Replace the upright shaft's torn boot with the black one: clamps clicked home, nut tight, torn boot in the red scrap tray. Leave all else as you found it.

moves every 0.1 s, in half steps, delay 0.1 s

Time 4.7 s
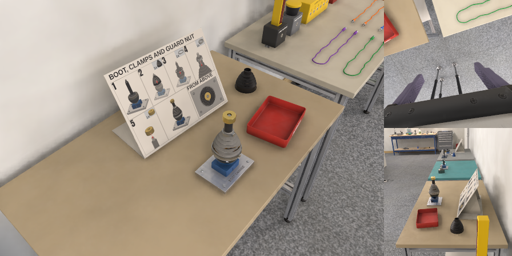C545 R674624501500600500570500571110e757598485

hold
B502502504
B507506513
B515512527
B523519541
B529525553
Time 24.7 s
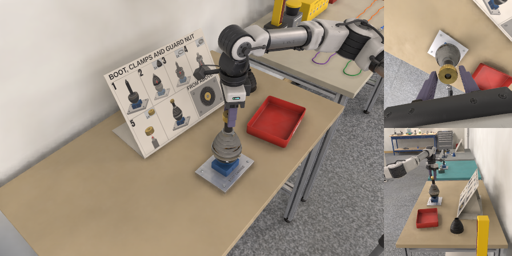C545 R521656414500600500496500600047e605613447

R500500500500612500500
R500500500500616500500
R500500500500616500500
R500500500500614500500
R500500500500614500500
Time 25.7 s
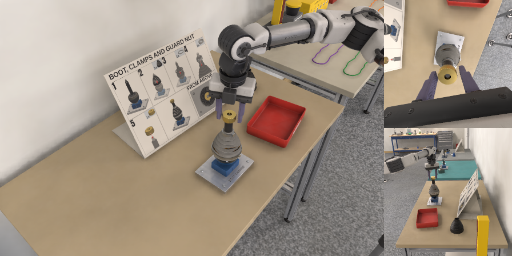C545 R521656414500600500593500463047e606604446

R500500500500616500500
R500500500500614502500
R500498500500614500500
R500500500500614500500e501492498
R500500500500616500500e500500500
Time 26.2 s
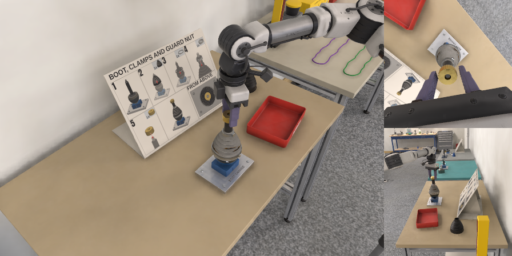C545 R521656414500600500516500401047e607598444

R500502500500616500500
R500500500500614500500e500504502
R500498498500614500500
R500500500500616500500e501494498
R500500500500616500500e500504502
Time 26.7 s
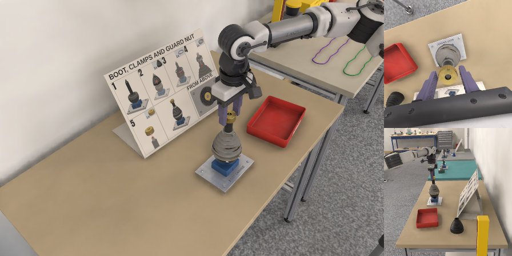C545 R521656414500600500423500436047e607598444

R500500500500614500500e499508502
R500500500500614500500
R500500500500616500500e500500500
R500500500500610500500e499506502
R500500500500584500500
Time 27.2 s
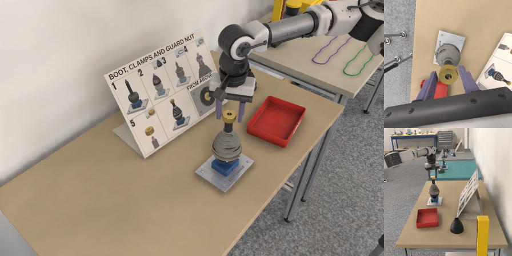C545 R521656414500600500406500533047e607598444

R500500500500554500500
R500500500500526500500
R500500500
hold
R500500500500500500460
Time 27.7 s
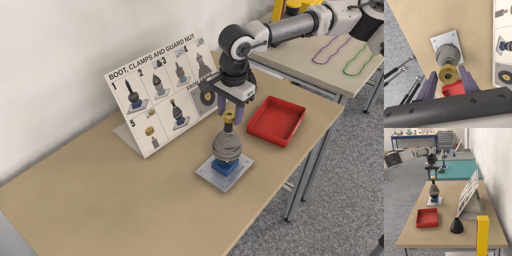C545 R521656414500600500429500571047e608597444

R500500500500500500460
R500500500500500500460
hold
R500500500500500500462
hold
R502498500500498500500
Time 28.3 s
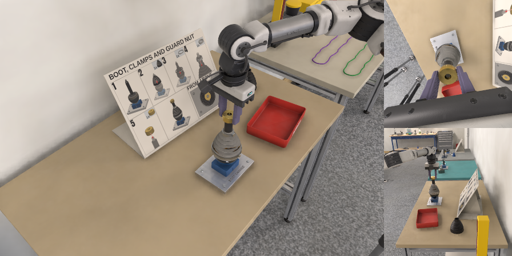C545 R521656415500600500430500571037e608597444

R502498500500484500500
R501496498500464500500
R501494498500432500500
R501494498500404500500
R502494500500388500500
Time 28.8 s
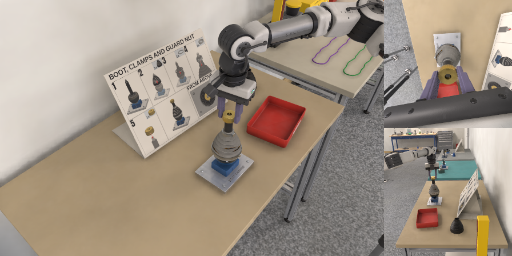C545 R521656415500600500410500543037e607598444

R502496500500384500500
R502496500500384500500
R502496500500382500500e493528506
R501496498500382500500
R502496500500384500500
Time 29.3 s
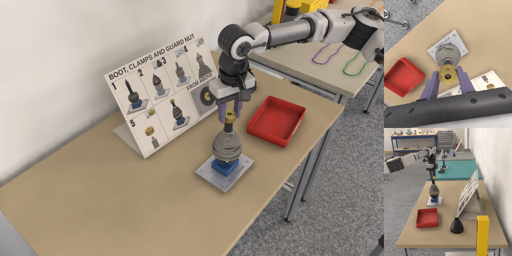C545 R521656415500600500417500444037e606604446

R502496500500384500500
R502496500500384500500
R502496500500384500500
R502496500500384500500
R502496500500384500500
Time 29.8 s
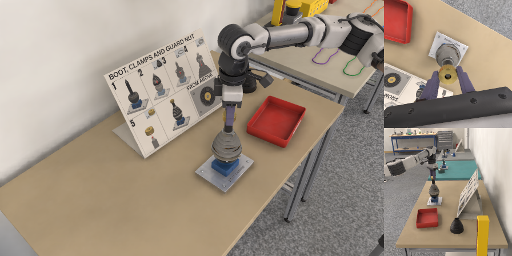C545 R521656415500600500505500400037e605609447

R502496500500384500500
R502496500500384500500
R502498500500384500500
R502498500500384500500e500490498
R502498500500382500500
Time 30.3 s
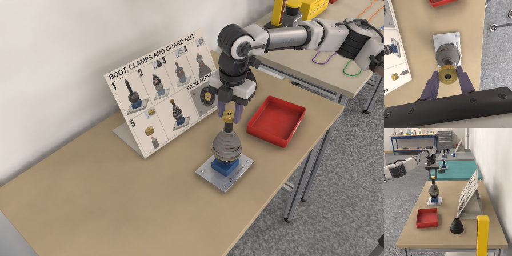C545 R521656415500600500588500453037e605613447

R502498500500382500500
R502498500500384500500
R502498500500384500500
R502498500500384500500e502492500
R502498500500384500500e506478499
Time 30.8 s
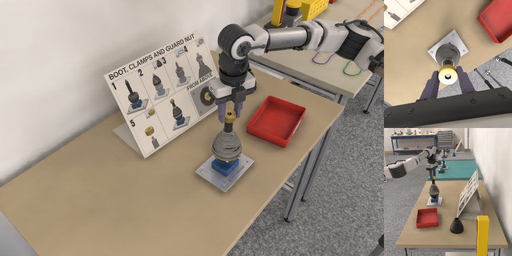C545 R521656415500600500585500552037e604613447

R502498500500384500500
R502498500500384500500
R502498500500388500500
R502496500500414500500
R502494500500444500500
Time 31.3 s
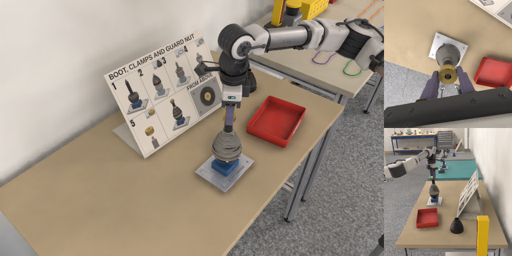C545 R521656415500600500502500600037e605613447

R502494500500472500500
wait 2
R502496500
R502500500500500500514
R502500500500500500510
hold
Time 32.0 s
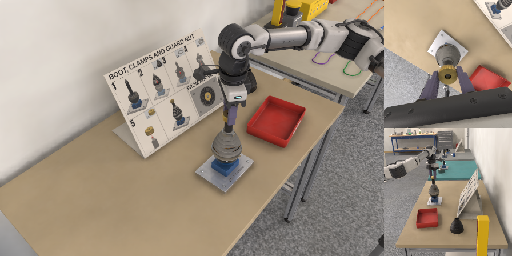C545 R521656415500600500484500599037e605613447

hold
R500500500500502500500
R500500500500516500500
R500500500500534500500
R500500500500568500500
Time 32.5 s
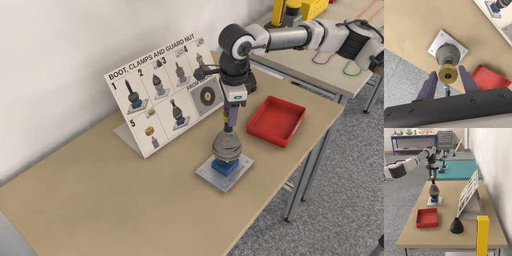C545 R521656414500600500489500599047e605613447

R500500500500596500500
R500500500500612500500
R500500500500614500500
R500500500500616500500
R500500500498616500500
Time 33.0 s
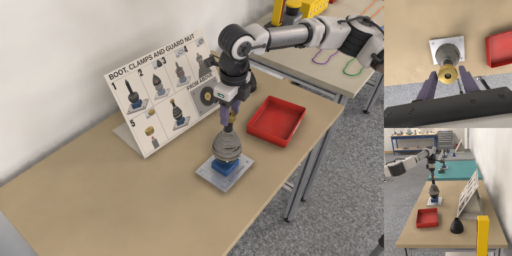C545 R521656414500600501565500576047e605610447

R498500500500616500500
R500500500500614500500
R500500500500614500500
R500498500500614500500
R500498500500616500500
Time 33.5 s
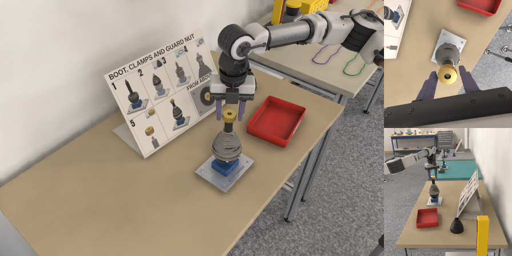C545 R521656414500600500599500483047e606606446

R500500500500616502500
R500500500500614502500
R500500500500614500500
R500500500500614500500
R500500500500616500500
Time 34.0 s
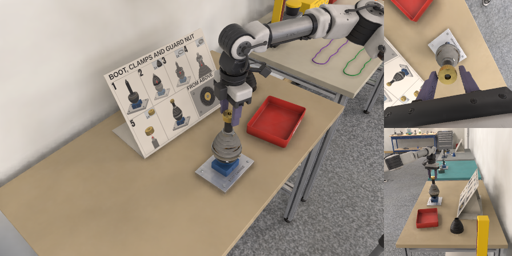C545 R521656414500600500536500407047e607600444

R500498500500616500500e500502500
R500500500500614500500
R500502500500614500500e500498500
R500500500500614500500e499504502
R500500498500616500500e499508502
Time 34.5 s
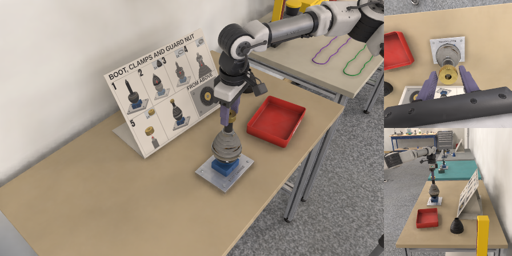C545 R521656415500600500438500421047e607597444

R500500500500616500500
R500498500500614500500e500502500
R500500500500614500500
R500502500500614500500e500494498
R500500500500610500500
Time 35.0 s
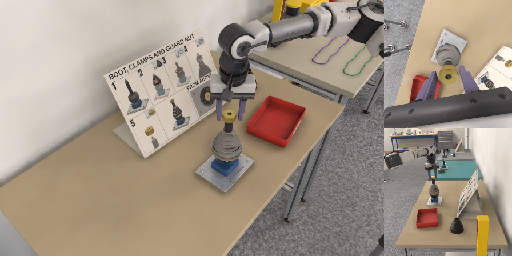C545 R521656414500600500401500513047e607598444

R500500500500586500500
R500498500500554500500
R500500500500526500500
R500500500
hold
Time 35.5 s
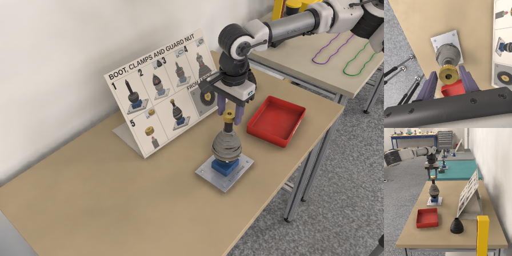C545 R521656414500600500429500570047e608594443

R500498500500500500460
R500500500500500500460
R500500500500500500460
R500500500500500500460
R501500498500498500490
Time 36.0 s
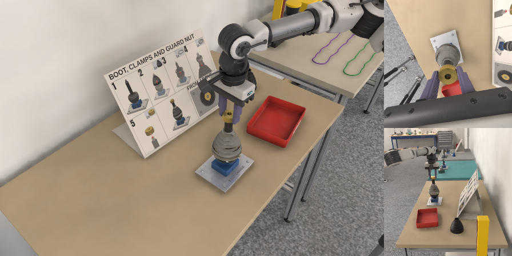C545 R521656415500600500430500571037e608594443

R500500500500498500490
R500500500500498500490
R502498500500486500500
R501496498500466500500
R501496498500432500500
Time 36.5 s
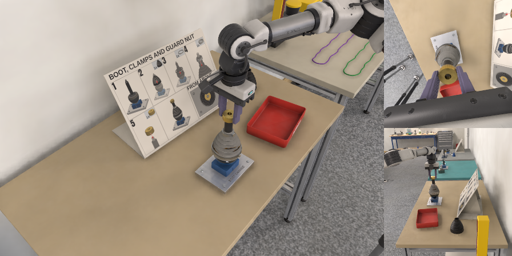C545 R521656415500600500424500566037e608594443

R501496498500402500500
R502496500500386500500
R502496500500384498500
R502496500500384500500
R501496498500384500500
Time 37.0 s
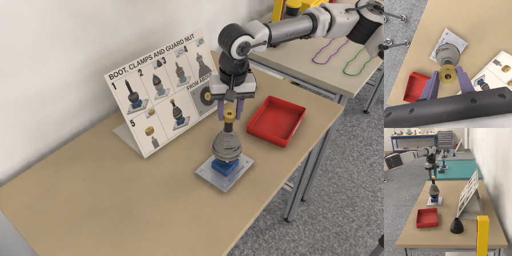C545 R521655415500600500402500482037e607599444

R501496498500384500500
R501496498500384500500
R502496500500384500500
R502496500500386500500
R502498500500386500500e493526504
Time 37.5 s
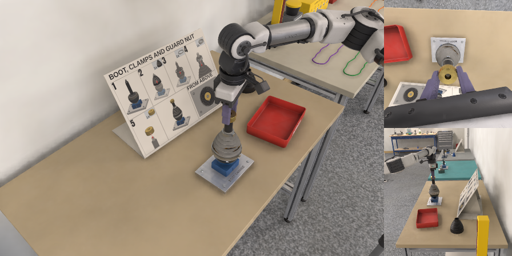C545 R521655415500600500466500406037e606605446

R502498500500384500500
R502498500500384500500
R502498500500384500500
R502498500500386500500
R502498500500386500500
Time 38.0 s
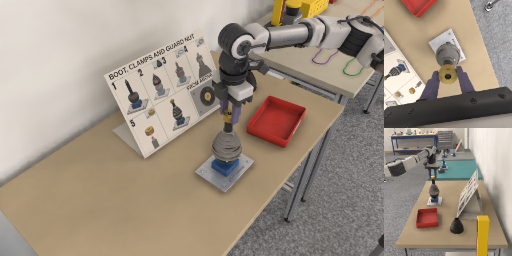C545 R521655415500600500563500423037e605611447

R502498500500384500500
R502498500500384500500e500492498
R502498500500384500500
R502498500500386500500
R502498500500386500500
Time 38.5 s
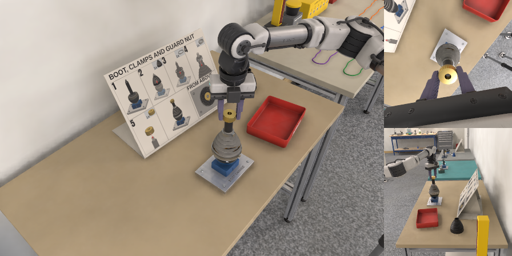C545 R521655415500600500599500515037e605611447

R502498500500384500500
R502498500500384500500e504486499
R502498500500384500500e506478499
R502498500500386500500
R502498500500390500500
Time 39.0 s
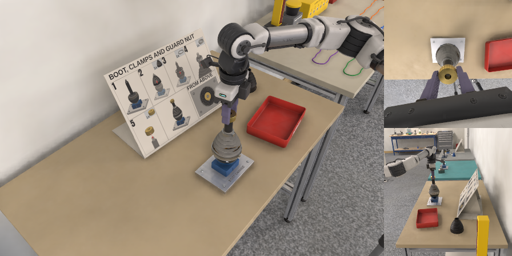C545 R521655415500600500538500593037e605611447

R502496500500416500500
R502494500500446500500
R502494500500474500500
R502494500500490500500
hold
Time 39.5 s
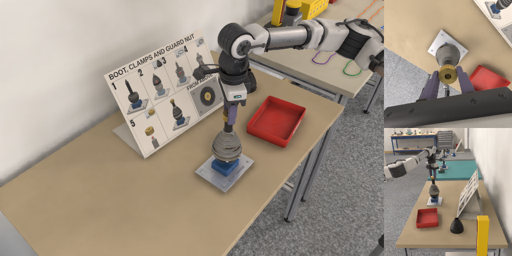C545 R521655415500600500484500599037e605613447

hold
R502498500
R502500500500500500515
R502500500500500500510
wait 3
R500502500
